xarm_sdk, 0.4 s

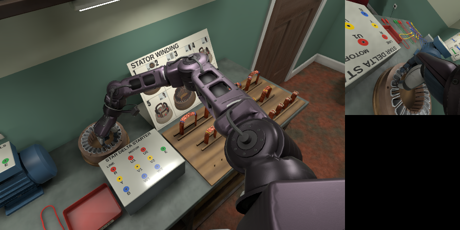R 448 -416 80, 2 3 -100, 67 74 4, 14, tips 13 21 105, 13 58 105, 6 36 61, -8 34 54, -18 32 49. Base. Camera 210 4 674, 1 -67 -74, -100 3 -4
arm.set_servo_cartesian([448.1, -415.8, 79.8, 177.8, -0.5, 138.0])
arm.set_gripper_position(143)
arm.move_thumb(12.8, 20.8, 104.6)
arm.move_index(13.1, 57.6, 105.1)
arm.move_middle(5.7, 36.4, 61.5)
arm.move_ring(-8.1, 33.8, 54.4)
arm.move_little(-18.1, 32.5, 48.8)
base.move(0.0, 0.0, 0.0)

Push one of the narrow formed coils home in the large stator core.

arm.set_servo_cartesian([446.7, -415.7, 95.5, 177.9, -0.3, 137.7])
arm.set_gripper_position(140)
arm.move_thumb(12.8, 21.0, 104.6)
arm.move_index(13.1, 57.3, 105.1)
arm.move_middle(5.7, 36.6, 62.5)
arm.move_ring(-8.1, 33.8, 55.3)
arm.move_little(-18.1, 32.7, 50.3)
